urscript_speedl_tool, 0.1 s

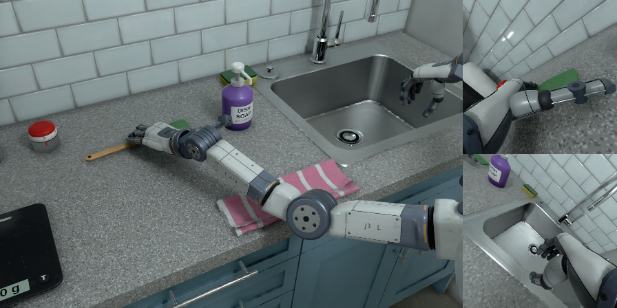R 450 571 884, -5 100 6, -61 -8 79, 40, tips 15 19 124, 21 74 126, 4 74 125, -12 75 122, -28 77 109. L -172 677 830, -28 91 31, 71 41 -57, 96, tips 120 2 47, 22 -113 121, 4 -117 124, -14 -121 116, -31 -111 97. Camera 659, 0 63 77, 100 -1 0

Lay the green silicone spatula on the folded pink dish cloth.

speedl(in_tool([0.000, 0.000, 0.000, 0.00, 0.00, 0.00]), a=5) # right
rq_move(147) # right
set_thumb([0.000, 0.000, 0.000]) # right
set_index([0.000, 0.000, 0.000]) # right
set_middle([0.000, 0.000, 0.000]) # right
set_ring([0.000, 0.000, 0.000]) # right
set_little([0.000, 0.000, 0.000]) # right
speedl(in_tool([-0.020, 0.066, -0.046, -0.23, -0.01, -0.01]), a=5) # left
rq_move(0) # left
set_thumb([0.000, 0.000, 0.000]) # left
set_index([0.005, -0.010, -0.004]) # left
set_middle([0.000, 0.000, 0.000]) # left
set_ring([0.000, 0.000, 0.000]) # left
set_little([0.000, 0.000, 0.000]) # left
